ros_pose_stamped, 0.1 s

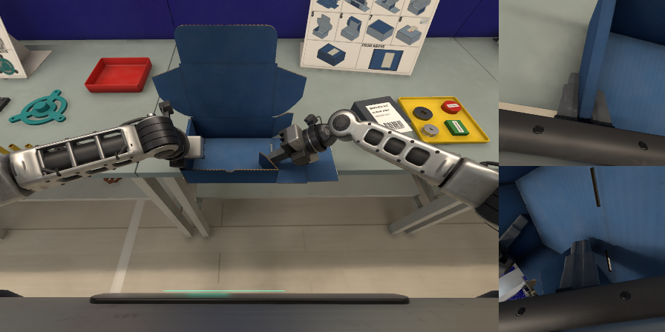R 436 -49 25, 0 77 -64, 0 -64 -77, 0. L 454 162 30, 46 0 -89, 0 -100 0, 9. Base. Head 0 57. Camera 109 0 505, 54 0 -84, 0 -100 0
right_pose: {position: {x: 0.4360, y: -0.0494, z: 0.0254}, orientation: {x: -0.906, y: 0.000, z: 0.000, w: 0.423}}
right_gripper: {position: 0.0000}
left_pose: {position: {x: 0.4538, y: 0.1618, z: 0.0295}, orientation: {x: 0.971, y: 0.001, z: 0.239, w: 0.000}}
left_gripper: {position: 0.0093}
base: {forward: 0.0000, left: 0.0000, turn_left: 0.000}
head: {pan: 0.001, tilt: 1.001}

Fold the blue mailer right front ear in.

right_pose: {position: {x: 0.4602, y: -0.0859, z: 0.0261}, orientation: {x: -0.906, y: 0.002, z: -0.005, w: 0.423}}
left_pose: {position: {x: 0.4528, y: 0.1616, z: 0.0256}, orientation: {x: 0.971, y: 0.002, z: 0.240, w: -0.001}}
left_gripper: {position: 0.0072}
base: {forward: 0.0001, left: 0.0000, turn_left: 0.000}
